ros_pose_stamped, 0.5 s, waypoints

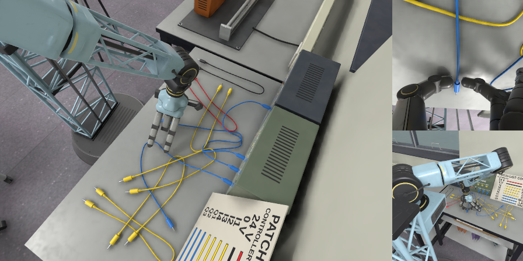R 578 -125 10, -16 -15 -98, 14 -98 13, 15, tips 0 -21 158, 30 125 157, 0 18 160, -30 123 158. Camera 811 -469 712, -15 44 -89, 93 37 3
pose: {position: {x: 0.5777, y: -0.1249, z: 0.0097}, orientation: {x: 0.992, y: 0.065, z: -0.083, w: 0.071}}
gripper: {position: 0.0151}
thumb: {thumb_x: 0.0000, thumb_y: -0.0207, thumb_z: 0.1577}
index: {index_x: 0.0303, index_y: 0.1249, index_z: 0.1565}
middle: {middle_x: 0.0000, middle_y: 0.0177, middle_z: 0.1601}
ring: {ring_x: -0.0303, ring_y: 0.1232, ring_z: 0.1584}

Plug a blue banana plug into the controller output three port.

pose: {position: {x: 0.5776, y: -0.1254, z: 0.0062}, orientation: {x: 0.992, y: 0.065, z: -0.083, w: 0.071}}
gripper: {position: 0.0130}
thumb: {thumb_x: 0.0000, thumb_y: -0.0182, thumb_z: 0.1586}
index: {index_x: 0.0303, index_y: 0.1254, index_z: 0.1570}
middle: {middle_x: 0.0000, middle_y: 0.0154, middle_z: 0.1602}
ring: {ring_x: -0.0303, ring_y: 0.1243, ring_z: 0.1572}
